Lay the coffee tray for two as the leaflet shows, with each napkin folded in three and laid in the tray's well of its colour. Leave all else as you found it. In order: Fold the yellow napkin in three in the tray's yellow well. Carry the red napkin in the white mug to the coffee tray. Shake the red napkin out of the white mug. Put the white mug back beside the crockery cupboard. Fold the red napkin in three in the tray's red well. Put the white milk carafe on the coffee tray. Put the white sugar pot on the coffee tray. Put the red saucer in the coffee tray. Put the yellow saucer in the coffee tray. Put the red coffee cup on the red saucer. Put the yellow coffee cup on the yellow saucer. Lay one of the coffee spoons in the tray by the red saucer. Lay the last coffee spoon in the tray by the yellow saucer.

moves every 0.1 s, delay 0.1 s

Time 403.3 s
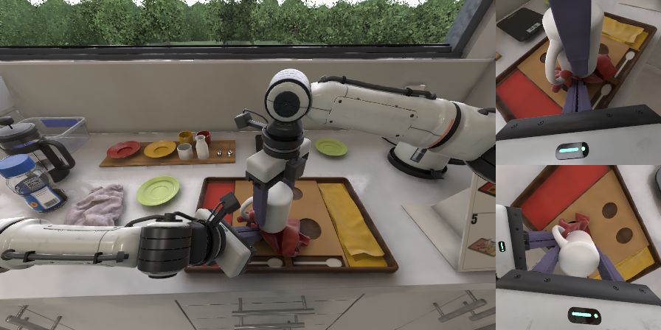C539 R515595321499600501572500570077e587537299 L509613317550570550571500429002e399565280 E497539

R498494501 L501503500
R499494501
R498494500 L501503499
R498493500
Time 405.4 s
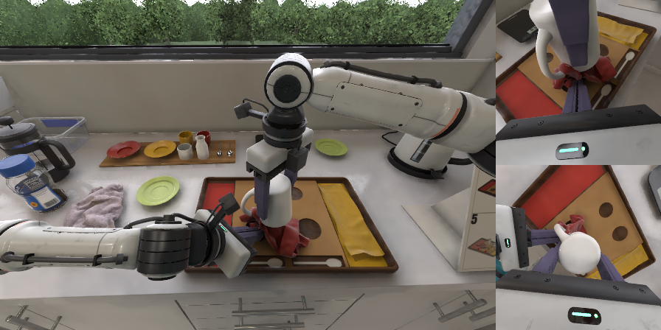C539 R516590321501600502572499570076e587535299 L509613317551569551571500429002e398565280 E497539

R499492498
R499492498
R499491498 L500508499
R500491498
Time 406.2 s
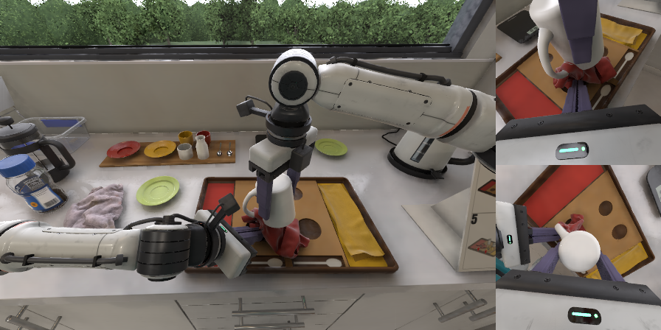C539 R517588320500600502572498569076e588534299 L509613317552569551570500429002e398565279 E497539

hold
hold
R502496500e506497497
R505497500 L498508499
R506498500
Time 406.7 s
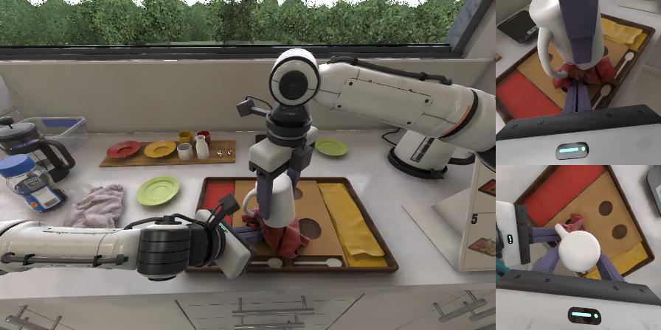C539 R518589320500600502572499570076e589534298 L509613317552569551570500429002e398566280 E497539

R507499500
R508500501
R508500501
R508500501 L497507499
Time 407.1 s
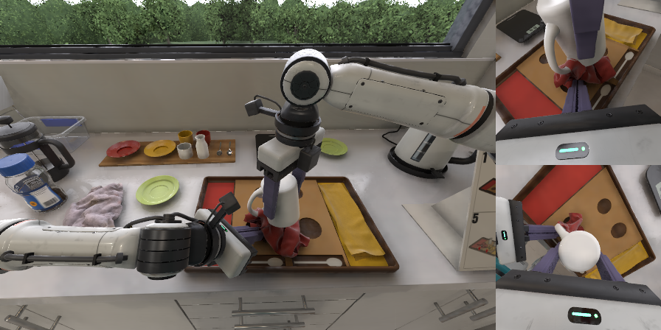C539 R519587322498600502572500569076e591532298 L508610318552569550570500428002e397563281 E497539

R509501501
R509501500
R509501500
R510502501 L496506499
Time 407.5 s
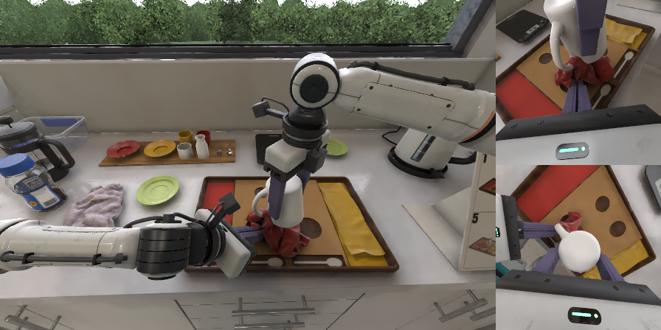C539 R522588322497600502572501569076e594533296 L508610318552569550570500428002e397563281 E497539

R511502501
R511501501
R511501500 L495506499
R512502500
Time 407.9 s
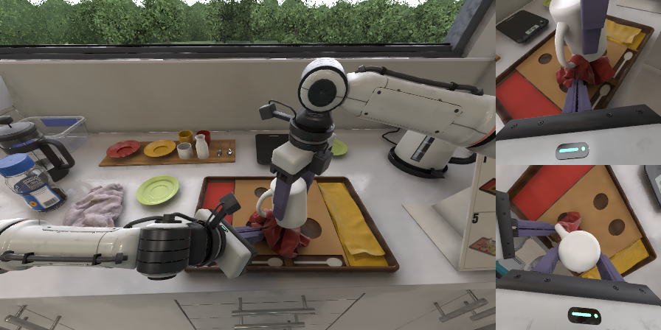C539 R524589323496600502572502569076e597534295 L509610317552569550569500428002e397563281 E497539

R512502500
R511500500 L493507500
hold
R507498500
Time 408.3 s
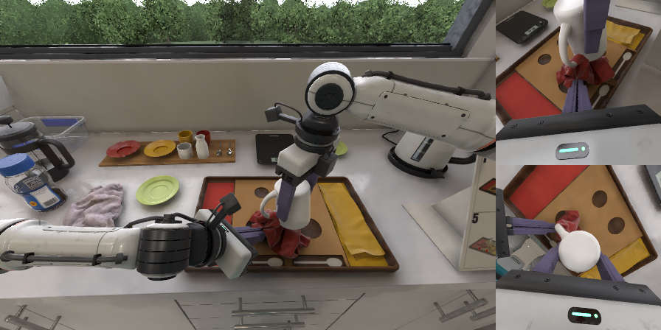C539 R526590323495600502572503569076e598535294 L509610317553569549569499427002e397563281 E497539

L492507501
hold
R507499502
R506499505
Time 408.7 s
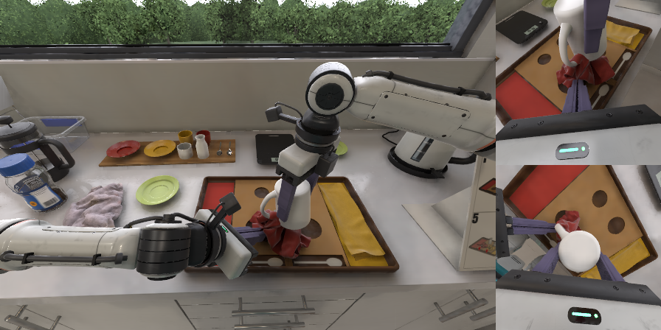C539 R526591323495600502572503569076e598535294 L509610317553569549569499427002e397563281 E497539

R505499506
R505499507
R505499507
R505499507
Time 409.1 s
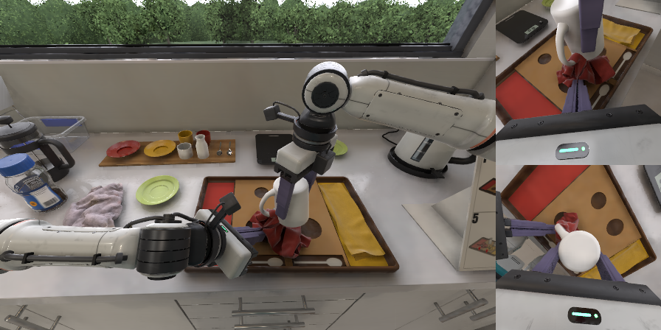C539 R525591325495600501572503569076e596535295 L509610317552569549569499428002e397563281 E497539

R505499508
R505499509
R504499509
R504499509
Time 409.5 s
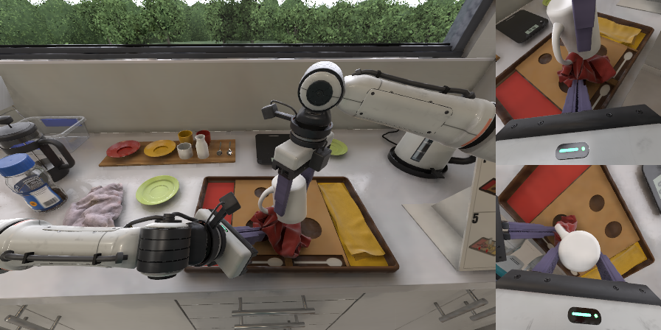C539 R525591328495600500572503570076e595535296 L508610318552569550569499428002e397563281 E497539

R505498509
R505498509
R505498508
hold
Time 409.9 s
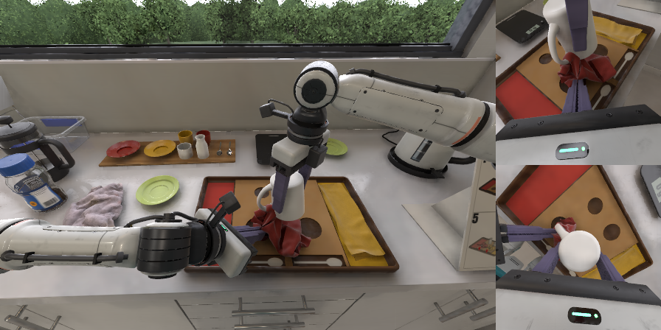C539 R524592330496600500571503570076e593536297 L508610318552569550570499428002e397563281 E497539

R506498505
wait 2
R507497505
R507496505 L494506496
R508496505
R508496506 L493507495
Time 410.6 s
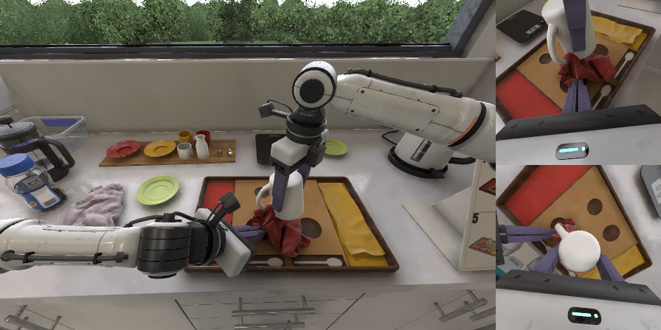C539 R524592330496600499571504570076e593536297 L508610318552569550570500428002e397563281 E497539

R509496506
R509495507 L492508495
L491508494
R510495507
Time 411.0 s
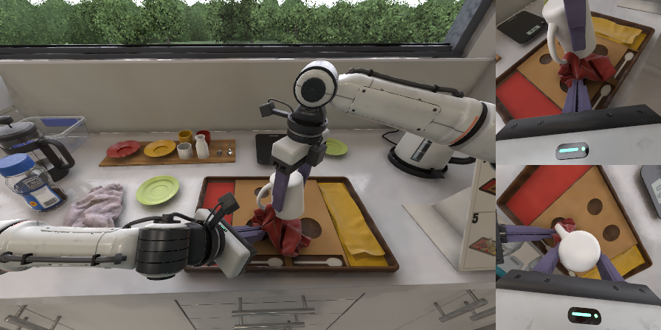C539 R524591330495600499571504570076e593536297 L508610318552569550570500428002e396563281 E497539

R510495508 L492509494
hold
hold
R510495507
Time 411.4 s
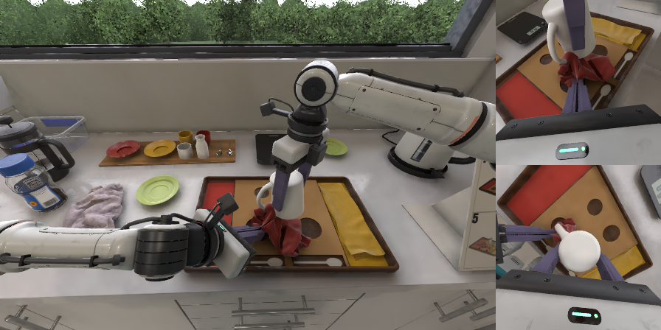C539 R524591330495600498571505570076e593536297 L508609318553568551570500428002e396563281 E497539

hold
L491510494
R510494508
R510493508 L490510493
R510492508 L490511493
R510492508
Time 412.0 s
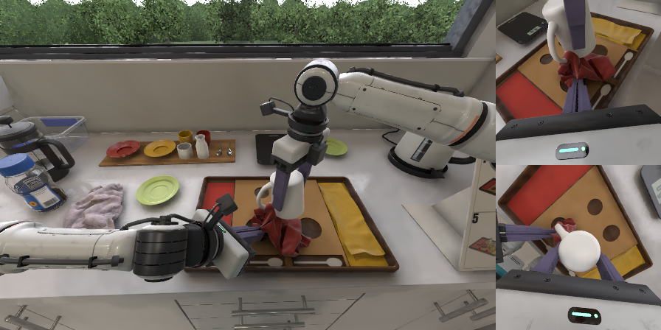C539 R524591330495600498571505570076e593536297 L508609318553568551569500428002e396563280 E497539

R511492508 L490512493
R511491509
R511491509 L490513492
R511490509 L489513492
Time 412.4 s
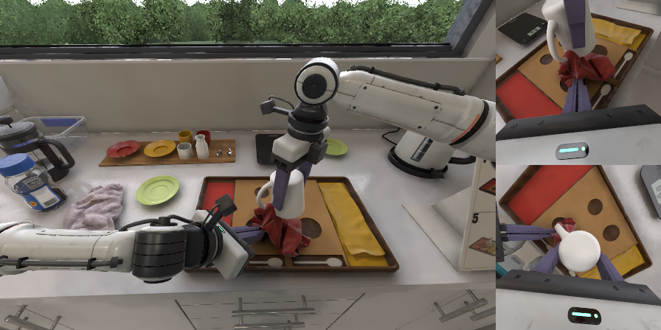C539 R524590330495600498571505570076e593535297 L508609318553568551569500428002e396563280 E497539

hold
R512490510 L489514492
R512490510 L488515491
R512489510
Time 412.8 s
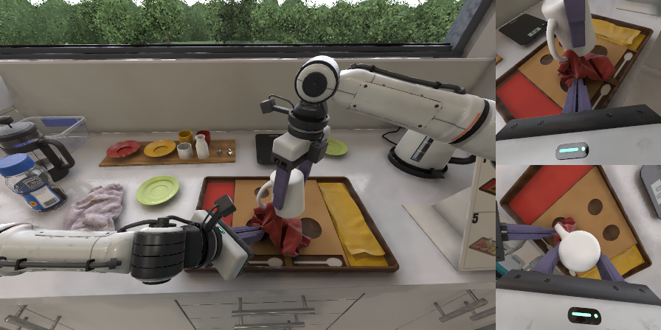C539 R524590330495600498571505570076e593535297 L507609317554567551569500428002e395564280 E497539

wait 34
L488516491
hold
R513490511 L487517491
L487517491
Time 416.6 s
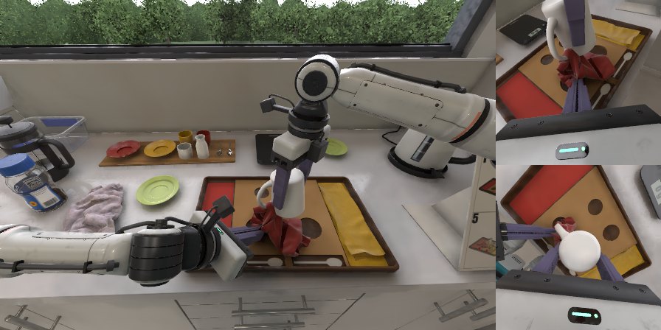C539 R524590330495600498571506571076e593535297 L507609317554567552569500428002e395564279 E497539

R514489512 L487517490
Re503490498 L486517490
L486518490
R514489512 L485519489
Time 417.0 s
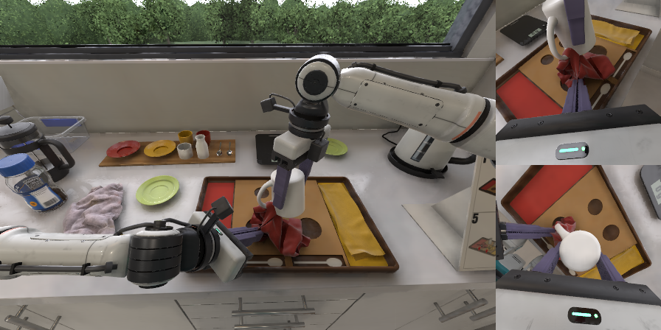C539 R524589330494600497570506571076e593534297 L507609317554566552569500428002e394564279 E497539

hold
R515489513 L485519489
R516488513 L485519489
L485519489
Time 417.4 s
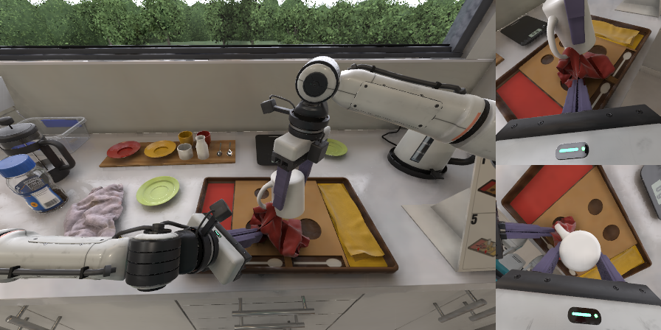C539 R526592329494600497570506571076e595537296 L508612315554566552569500428002e395567276 E497539

L485520489
hold
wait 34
R511491511505503497500 L488517492
R508494508505502498500 L491515494
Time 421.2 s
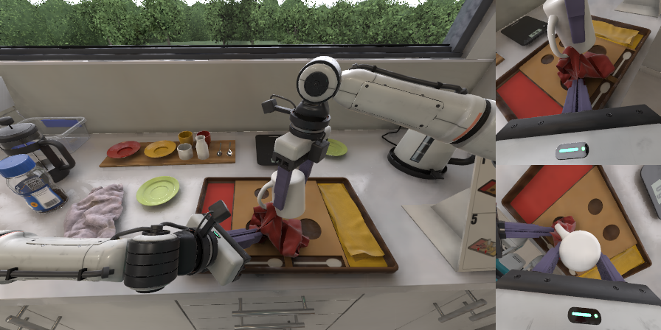C539 R526592329494600497570507571076e595538296 L508612315554566552569500428002e395567277 E497539

R503498505504500501500 L494513496
R499502502502499504500 L496510498
R497504499501499506500 L499506499e505495507
R496506497500498508500 L502503501
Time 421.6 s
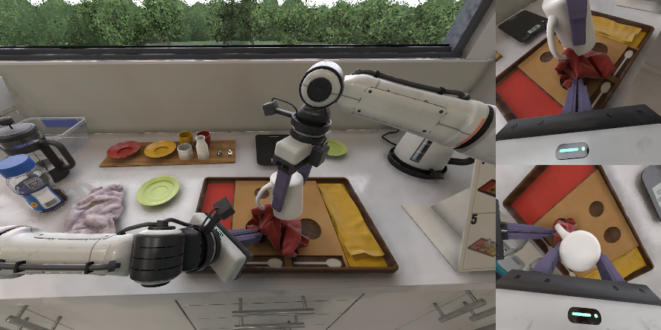C539 R524594329489599499569509572076e598540295 L508613316552569551570500429002e397565279 E497539

R496506498499496510500
R498505499499496511500e515508491 L501503501
R500504499499496510500
R500504499498496510500
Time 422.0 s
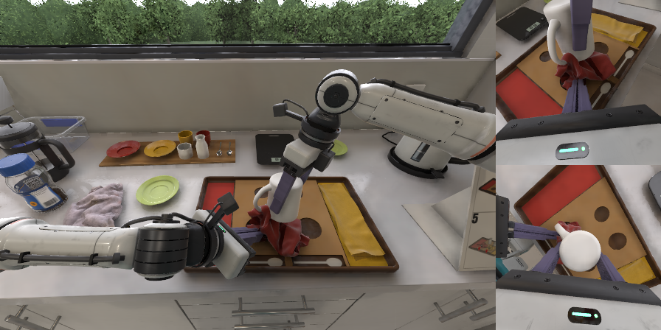C539 R522593329474597497563519575076e603542292 L507610317551570550570499429002e397562281 E497539

R500504499498496511500
R500503499499497511500
R500503499499497510500
R499503499499496510500 L500502500
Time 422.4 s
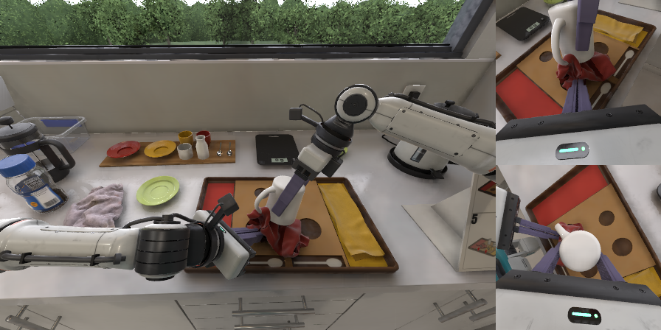C539 R523598328459591493555530578076e610549287 L508613316551570550571500429002e398564280 E497539

R500502500499496510500
R501502500499496510500
R501503500498496511500
R501503501498497511500
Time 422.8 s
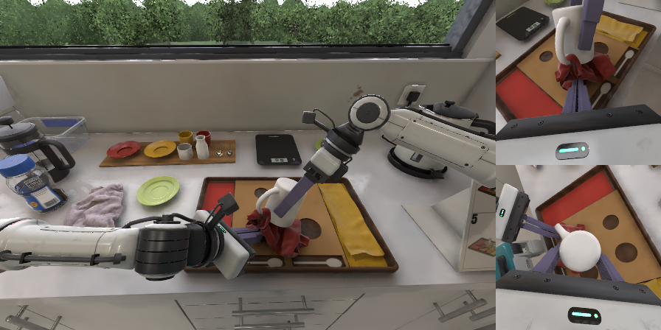C539 R522596327446584489545539580076e612552282 L507610316551570549570500428002e397562281 E497539

R502503501499497510500
R501503501499496510500
R502504501499496510500
R502503501499497509500
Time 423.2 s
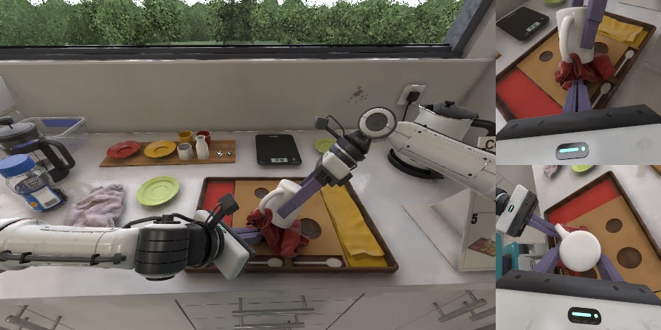C539 R523598328434574484533547582076e614556279 L507610316551570549570500428002e397562281 E497539

R502502500499498507500
R501501500499499504500
R501500501500499502500
hold
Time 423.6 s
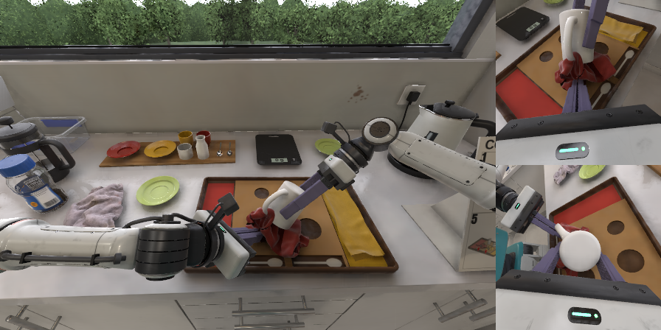C539 R524602328429568481526551582076e615561279 L508613316551570550571500429002e398564280 E497539

hold
hold
R500501499
R500503500
R500504500
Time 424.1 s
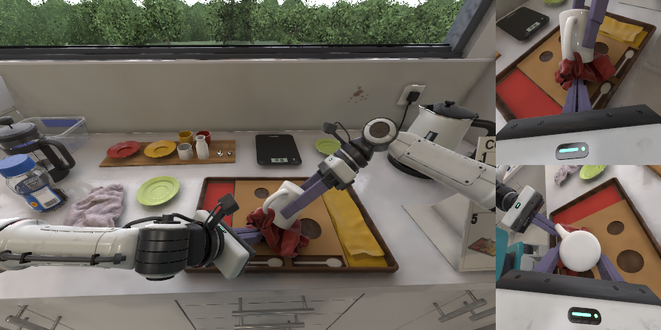C539 R524602328429568480525551582076e615561279 L508613316551570550571500429002e398564280 E497539

R500504500
R500504499
R500506500
hold
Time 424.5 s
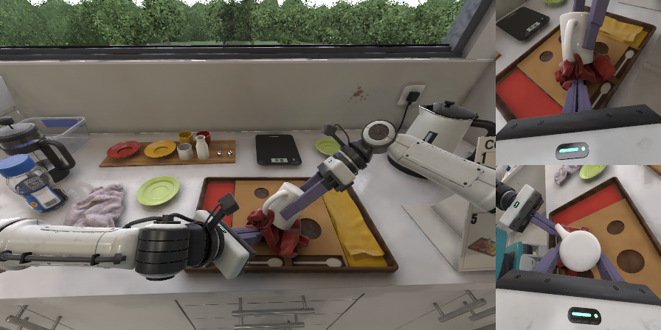C539 R524601328428567481526551582076e614559278 L507610316551570549570500428002e397562281 E497539

hold
R501506500498500501500
R501506501497500502500 L500503500
R501506501497500502500
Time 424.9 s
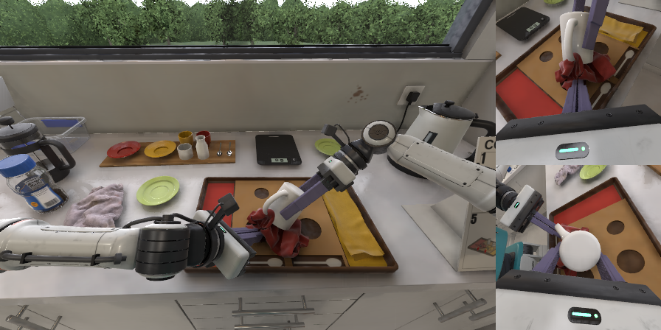C539 R524600328427565480525553581076e613560278 L507610316551570549570500428002e397562281 E497539

R501506500498500502500 L499503500
R501506500498500503500 L499504500
R501506501497500503500 L499504499
R501506501497500503500e499502501
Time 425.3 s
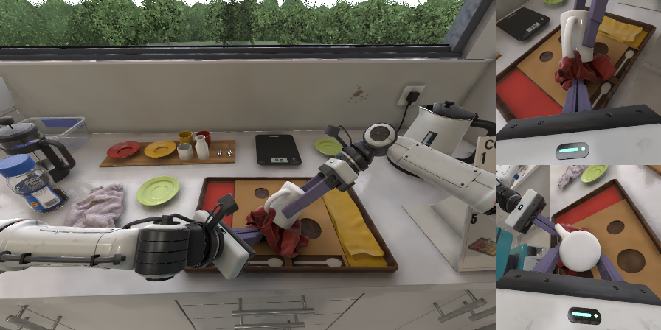C539 R524600329424561478522556580076e613561278 L507610316551570550570500428002e397562281 E497539

R501507501497500503500 L498505500
R502507501497500503500 L497505499
R502507501496500503500 L497506499
R502507501496500503500
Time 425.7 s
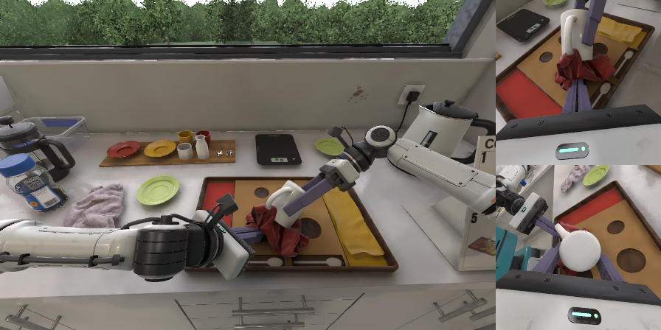C539 R524598332421557475518560578076e612560282 L507608318551569550570500429002e396560282 E497539

R502507501496500503500 L496507499
R503507500
hold
hold
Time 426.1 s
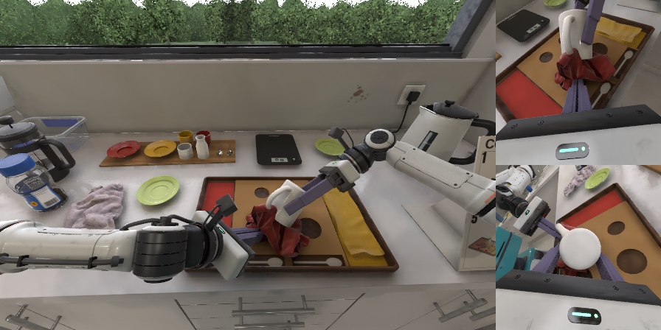C539 R524598332419553473516562577076e612561282 L507608318552569551570500429002e396560281 E497539

L495507498
R504507500498500500500 L494507497
L494508497
R504507500497500500500 L494509497
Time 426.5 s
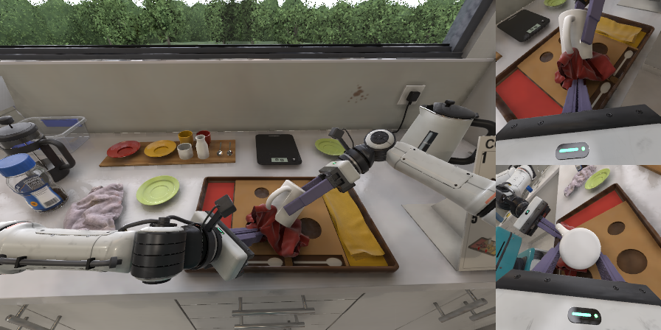C539 R524598332419552473515563576076e612561282 L507608318552569551570500429002e396560281 E497539

L493510496
R505507500497500500500 L492511496
L492511495
R507507501497500500500 L492512495
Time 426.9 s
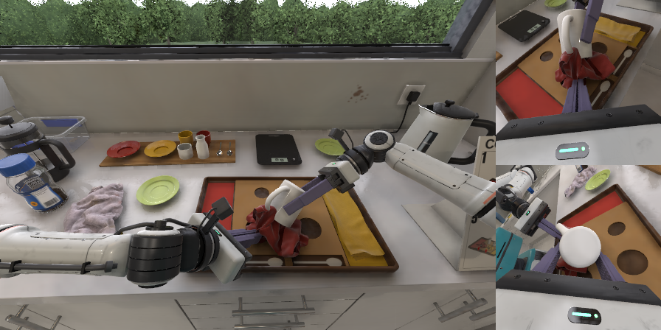C539 R524598332418551473514563576076e611562282 L506608317552568551570500429002e394561280 E497539

R507507501497500500500 L491513495
R508507501497500500500 L491513495
L491514494
R508507501496500499500 L490515494
